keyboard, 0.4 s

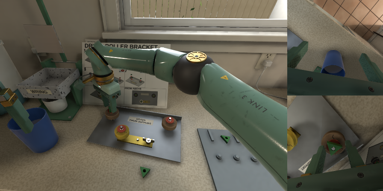R -138 356 412, 0 100 -1, -73 1 69, 42. L -293 208 161, 0 100 0, -95 0 -31, 110. Base. Head -18 36. Camera 1333, 0 59 81, 100 0 0

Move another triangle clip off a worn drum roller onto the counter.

R> f3 w1
